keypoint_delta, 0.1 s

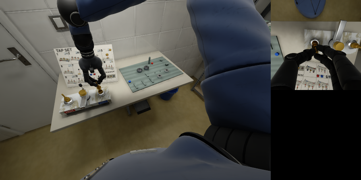R -244 417 416, -7 100 -4, -94 -8 -32, 0, tips 0 -10 176, 15 9 178, -15 4 175. Base. Camera 590, 0 77 64, 100 0 0

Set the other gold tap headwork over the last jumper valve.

R501506500502500500494498497t500507497i500489495m500499499
